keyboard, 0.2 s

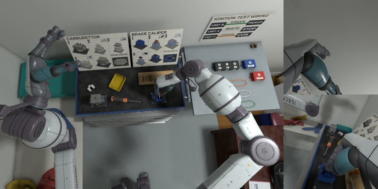R 106 970 261, -13 95 -29, -99 -11 10, 0, tips 22 49 154, 25 68 155, 9 55 83. L -225 467 264, 80 -17 57, 56 -14 -82, 119, tips 21 14 152, 30 -130 154, 6 -130 154. Base. Camera 1077, 0 97 25, 100 0 0

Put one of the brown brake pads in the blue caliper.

R> a2 f1 s1 e1
